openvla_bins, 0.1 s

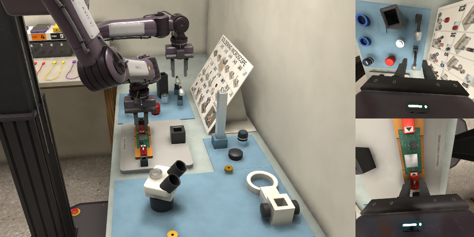R -133 32 1202, 1 87 49, -99 7 -11, 22. L 7 -189 1367, 1 87 49, 99 -7 11, 40. Base. Camera 655, -1 -87 -49

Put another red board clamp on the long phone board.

128 129 129 128 128 128 20 128 128 128 128 128 128 93 128 128 128
